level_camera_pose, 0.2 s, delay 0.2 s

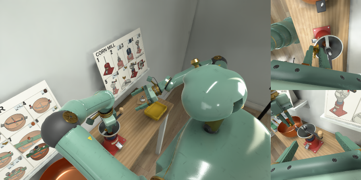R 4 657 652, -87 47 -18, -20 0 98, 110. L -133 693 491, 0 100 1, -52 -1 86, 17. Base. Camera 954, 0 66 75, 100 0 0
R501664413413547482480500598110 L467673373500600501448499586017 B500500500

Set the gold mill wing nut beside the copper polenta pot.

L469675360500600500476500597000
